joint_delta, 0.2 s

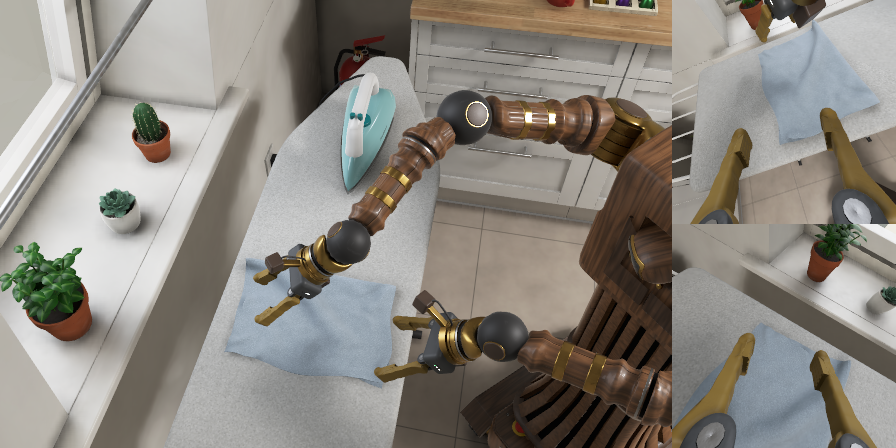R joints 115 24 41 58 84 45 70, 746 -350 974, 66 -33 -67, -44 -90 0, 70. L joints 104 5 77 71 91 35 19, 614 -137 987, 47 -60 -65, -79 -61 0, 85. Torso joints 319. Camera 944 281 2007, -30 -54 -79, -85 53 -4

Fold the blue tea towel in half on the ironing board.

R500500500500499500501500 L502504501506500501501500
